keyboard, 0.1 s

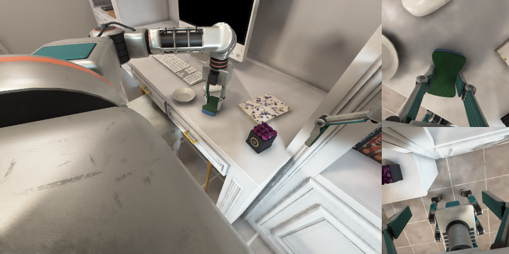R 301 283 147, 0 100 0, 59 0 -81, 144. L 97 459 554, 0 100 1, 88 1 -48, 44. Camera 489, 0 74 67, 100 0 0

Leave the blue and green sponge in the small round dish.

L> r2 x2
